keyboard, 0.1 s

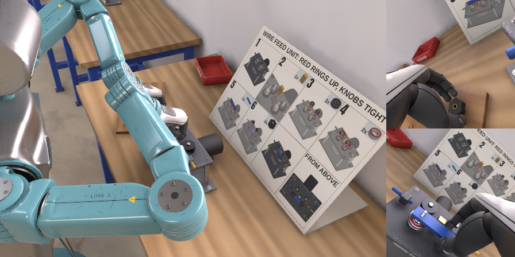R -43 640 696, 0 100 6, 91 -3 41, 6, tips 15 33 124, 16 62 125, 7 45 63. L -117 738 921, 0 100 0, -63 0 -78, 35, tips 15 -22 124, 24 -72 125, 6 -73 125. Base. Camera 773, 1 65 76, 100 -2 0

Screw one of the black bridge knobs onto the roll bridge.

R> d1 f1 x2 thumb -1 -6 1 index -1 5 1 L> f1 x8
